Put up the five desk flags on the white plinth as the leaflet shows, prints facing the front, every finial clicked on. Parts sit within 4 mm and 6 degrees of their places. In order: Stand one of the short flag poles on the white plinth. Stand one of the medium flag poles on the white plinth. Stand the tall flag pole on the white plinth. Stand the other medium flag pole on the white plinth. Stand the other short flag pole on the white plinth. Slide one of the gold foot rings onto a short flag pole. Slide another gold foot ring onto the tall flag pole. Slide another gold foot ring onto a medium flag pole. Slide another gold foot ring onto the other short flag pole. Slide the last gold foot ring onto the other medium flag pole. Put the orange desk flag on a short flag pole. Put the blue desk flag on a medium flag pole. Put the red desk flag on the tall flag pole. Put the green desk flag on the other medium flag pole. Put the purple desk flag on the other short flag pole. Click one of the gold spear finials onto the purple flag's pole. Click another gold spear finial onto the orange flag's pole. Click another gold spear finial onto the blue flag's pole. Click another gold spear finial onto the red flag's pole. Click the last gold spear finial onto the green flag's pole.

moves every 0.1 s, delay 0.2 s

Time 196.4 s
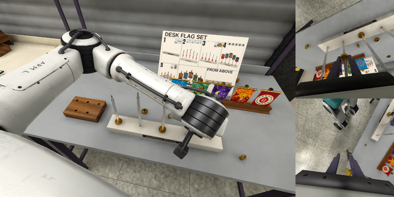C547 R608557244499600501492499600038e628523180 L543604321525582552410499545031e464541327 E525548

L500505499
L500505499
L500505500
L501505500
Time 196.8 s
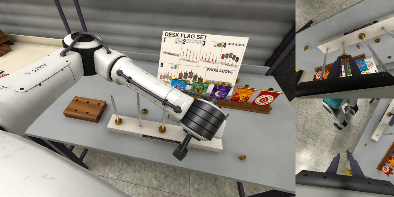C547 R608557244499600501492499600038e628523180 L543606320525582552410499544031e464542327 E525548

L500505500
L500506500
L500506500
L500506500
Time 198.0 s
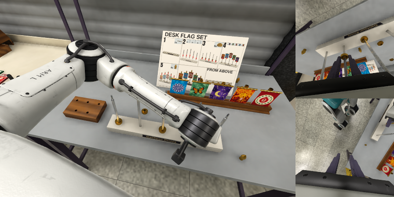C547 R608557244499600501492499600038e628523180 L543614321525582551410499545031e464547327 E525548

L500506500e502499500
L500506500
L501505500
L500505500
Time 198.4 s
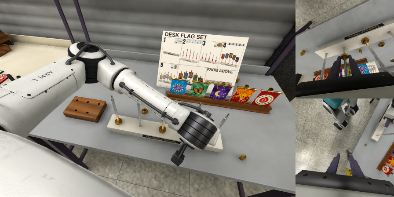C547 R608557244499600501492499600038e628523180 L543616321525582552411499545031e465547326 E525548

L500505500
L500506501
L500506501
L500506500
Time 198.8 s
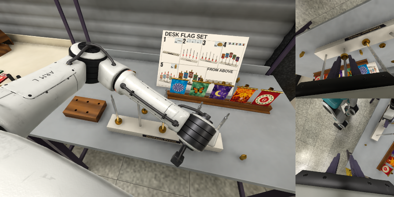C547 R608557244499600501492499600038e628523180 L544618321525582552410499545031e465548326 E525548

L500506500
L500505500
L501505500
L501506500
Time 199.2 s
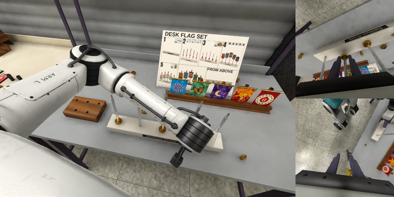C547 R608557244499600501492499600038e628523180 L543621321525582552410499544031e465550326 E525548

L501506500
L501506500
L501506500
L501506500
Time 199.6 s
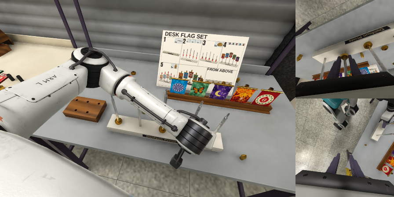C547 R608557244499600501492499600038e628523180 L544623321525582552410499544031e465551326 E525548

L500505500
L500504500
L500503500
L499502500
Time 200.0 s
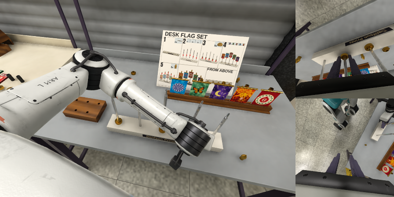C547 R608557244499600501492499600038e628523180 L543626321525582552410499544031e465553325 E525548

L499502500
L499503500
L499503500
L500503500
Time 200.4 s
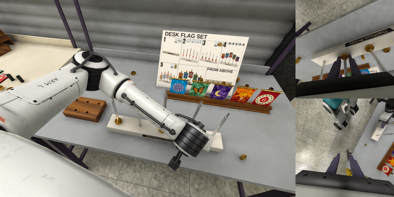C547 R608557244499600501492499600038e628523180 L543627321525582551411500545031e465553325 E525548

L500503500
L500500500
hold
hold
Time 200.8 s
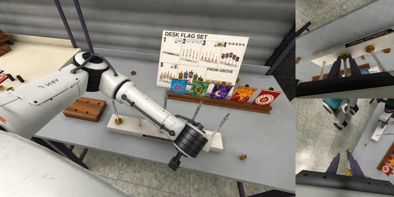C547 R608557244499600501492499600038e628523180 L543628321525582552410500545031e465554325 E525548

hold
hold
hold
L500500500500500500520
hold
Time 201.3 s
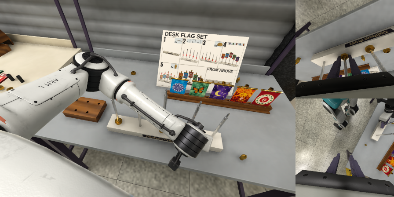C547 R608557244499600501492499600038e628523180 L543627321525582551410500545031e465554325 E525548

hold
hold
hold
hold
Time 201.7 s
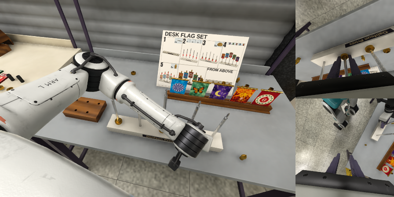C547 R608557244499600501492499600038e628523180 L543627321525582551410500545032e465554325 E525548

hold
L499494498
L498486496
L497476493
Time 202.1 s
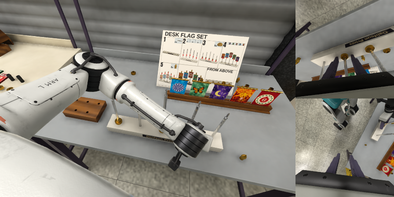C547 R608557244499600501492499600038e628523180 L543627321525582551410500545051e465554325 E525548

L497467492
L498458495e501477504
L499452499e501472504
L499452500e499473504
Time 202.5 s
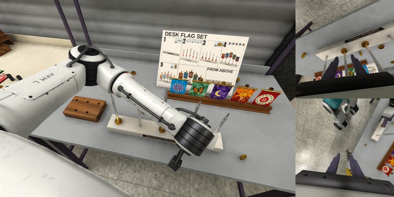C547 R608557244499600501492499600038e628523180 L542615318525582551411500545051e464550326 E525548

L498453499e500475502
L499453499e502474501
L501453499
L502452498e502466498
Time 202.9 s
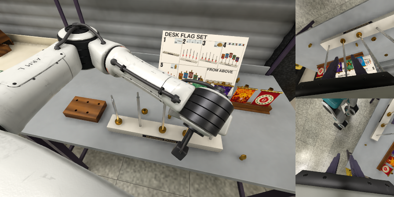C547 R608557244499600501492499600038e628523180 L541594317526582551411500545051e464538328 E525548

L502450499e501458496
L500450502e495457494
L497455508e488461494
L492471524e477480500
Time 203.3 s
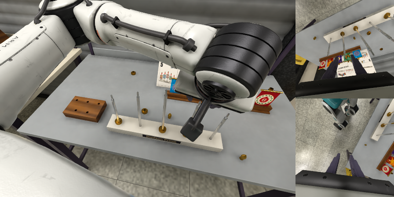C547 R608557244499600501492499600038e628523180 L542571317525582551411500545051e464523327 E525548

L488487539501501499500
L485497545
L485499545501500499500
L481501545502500499500
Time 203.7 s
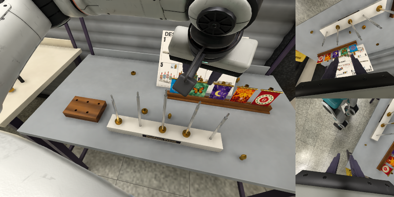C547 R608557244499600501492499600038e628523180 L538560329526582552411500546051e455513327 E525548

L475504546
L470507544502500499500
L467510539
L465511534502499499500
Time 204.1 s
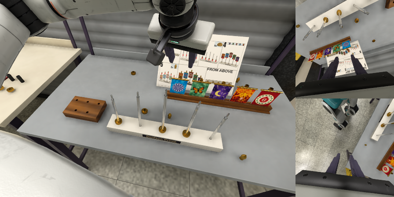C547 R608557244499600501492499600038e628523180 L528561350527580553411500546051e439518328 E525548

L464511532502498499500
L464511531
L466511528501499500500
L479507517501499500500
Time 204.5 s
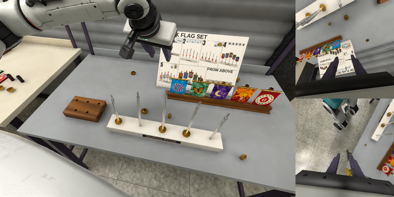C547 R608557244499600501492499600038e628523180 L513566365528579555411500545051e422525326 E525548

hold
hold
hold
L487506513501499500500
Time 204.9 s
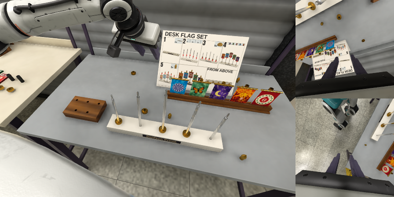C547 R608557244499600501492499600038e628523180 L505569371528578556410500544051e413528323 E525548

L475513527502499499500
L472519535
L476521538501499499500e487507493
L480522538502498499500
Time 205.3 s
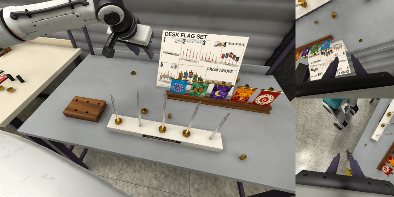C547 R608557244499600501492499600038e628523180 L499573379528577557410500543051e409530321 E525548

L482523537
L483526538502499499500
L483527540503498499500
L484527539
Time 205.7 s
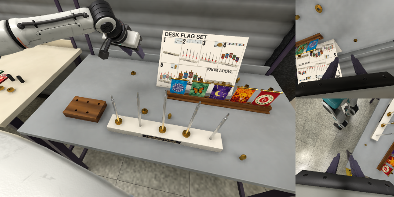C547 R608557244499600501492499600038e628523180 L490583396527576559409500542051e406534320 E525548

L486527538502499499500
L487527538502499499500
L488527538502498499500
L491529535e522510510
